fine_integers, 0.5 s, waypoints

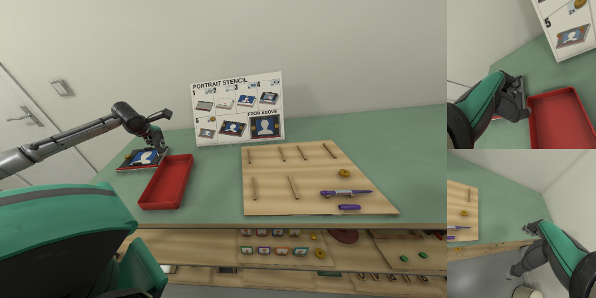R 532 -199 242, 0 0 -100, 100 0 0, 96, tips 15 -12 123, 21 106 124, 4 106 125, -13 107 122, -28 104 102. L 351 611 86, 0 1 -100, -59 -81 -1, 27, tips 15 -18 124, 15 -76 126, 6 -44 74, -10 -41 66, -21 -39 59. Base. Head 41 26. Camera 167 60 409, 56 59 -58, 64 -76 -14
53192,-19872,24159,-22207,-22204,30,9600,1496,-1198,12308,2111,10565,12424,395,10619,12530,-1254,10669,12163,-2815,10436,10223,35125,61088,8644,-29764,9661,77,2687,1530,-1798,12415,1540,-7597,12561,594,-4373,7395,-1025,-4058,6615,-2149,-3862,5928,0,0,0,7151,4604

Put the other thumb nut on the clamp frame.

53205,-19880,24161,-22204,-22203,15,9600,1493,-1193,12310,2112,10562,12425,394,10616,12531,-1256,10666,12164,-2816,10434,10224,43971,43214,8585,-29375,11131,120,2588,1517,-1807,12415,1536,-7638,12483,589,-4381,7413,-1032,-4057,6631,-2068,-3880,5896,-2,0,-2,7131,4596
